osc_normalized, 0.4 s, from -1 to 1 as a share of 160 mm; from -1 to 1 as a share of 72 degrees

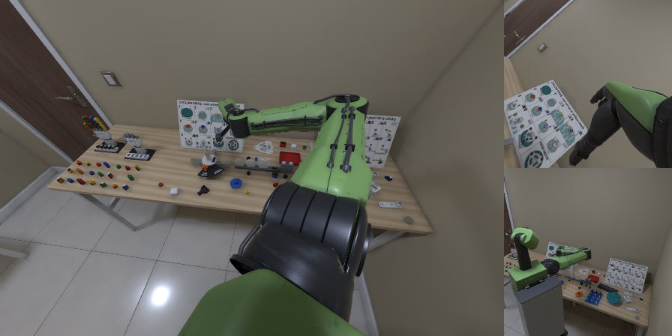R 511 -540 381, 38 -49 -78, 73 -36 58, 72, tips 15 -12 123, 15 105 124, 6 44 75, -10 41 67. Base. Head -58 50. Camera 91 -66 790, 34 -54 -77, -85 -53 0

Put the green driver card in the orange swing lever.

[0.000, -0.003, -0.042, 0.000, 0.000, 0.000, -0.49, 0.000, 0.000, 0.000, 0.000, 0.000, 0.000, 0.000, 0.000, 0.000, 0.000, 0.000, 0.000, 0.000, 0.000, 0.000, 0.000, 0.000]
